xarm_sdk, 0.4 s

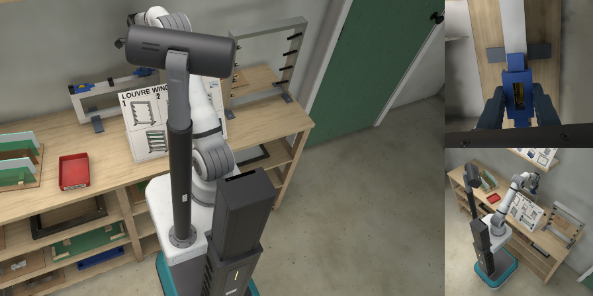R 673 66 224, 0 0 -100, 100 3 0, 32. Base. Camera -528 292 1202, 55 -30 -78, -39 -92 8
arm.set_servo_cartesian([673.3, 65.6, 223.5, -179.9, -0.2, 91.5])
arm.set_gripper_position(246)
base.move(0.0, 0.0, 0.0)

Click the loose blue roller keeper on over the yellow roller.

arm.set_servo_cartesian([674.3, 59.0, 217.2, -179.9, -0.1, 91.5])
arm.set_gripper_position(1)
base.move(0.1, 0.0, 0.0)
